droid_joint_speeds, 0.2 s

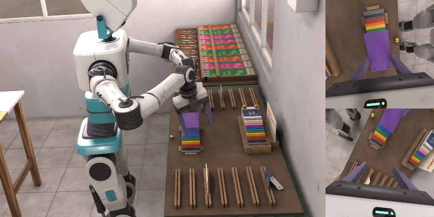R joints 86 72 -79 123 -91 83 -55, 413 -275 190, 18 14 -97, 94 27 22, 100. L joints 71 11 -79 96 72 -98 -14, 405 -10 96, 0 0 -100, -100 9 0, 79. Torso joints 409. Base. Camera 263 -1727 1039, 1 89 -46, 100 -5 -7

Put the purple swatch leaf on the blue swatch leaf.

[0.00, 0.00, 0.00, 0.00, 0.00, 0.00, 0.00, 0.22, -0.02, 0.15, 0.01, 0.09, 0.00, 0.01, -0.05, 0.46, 0.000, 0.000, 0.000, 0.00]
